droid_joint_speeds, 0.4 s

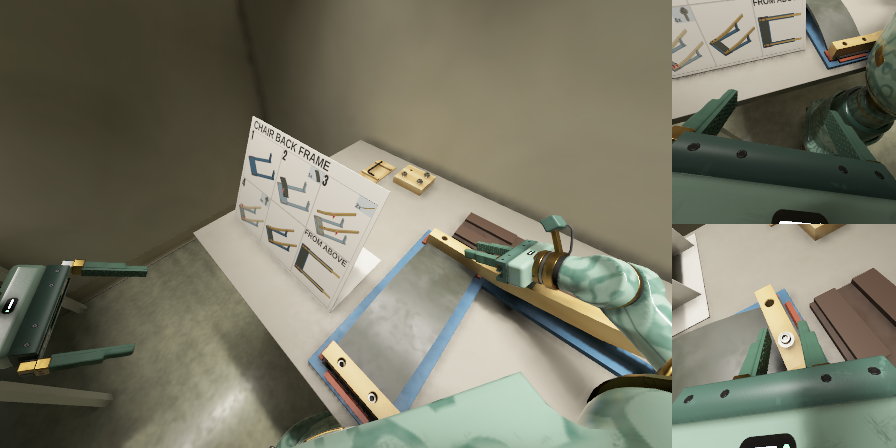R joints -36 37 39 130 -123 53 -36, 377 -415 73, 78 25 -58, 27 -96 -5, 34. L joints 3 58 14 127 -100 95 -87, 368 251 172, 11 -79 -61, -99 -6 -11, 110. Torso joints 279. Base. Head -14 49. Camera 166 -19 511, 64 -16 -75, -25 -97 0

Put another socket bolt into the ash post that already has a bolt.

[0.14, 0.12, 0.15, 0.01, 0.09, 0.11, 0.17, 0.69, 0.01, 0.00, -0.01, 0.00, 0.00, 0.00, 0.00, 0.00, 0.000, 0.000, 0.000, 0.000, 0.00, 0.00]
